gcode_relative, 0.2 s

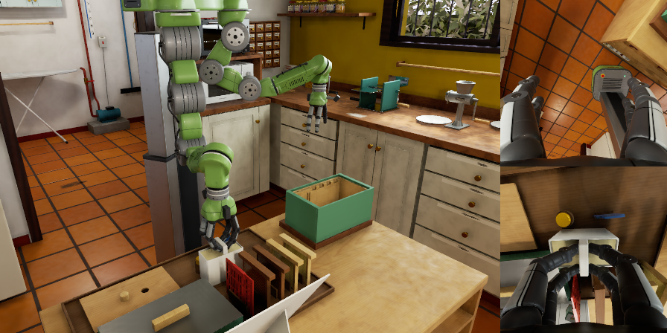R 332 -450 118, 0 0 -100, 55 83 0, 8, tips 18 -11 146, 18 12 146, -18 12 146, -18 -11 146. L 395 354 256, 0 0 -100, 0 -100 0, 126, tips 18 74 147, 18 -74 147, -18 -74 147, -18 74 147. Base. Camera 787 -1255 725, -38 85 -38, 92 40 -1

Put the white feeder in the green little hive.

T1 G91 G1 X0.3 Y0.2 Z2.0 A0.0 B0.0 C0.0 S0.0
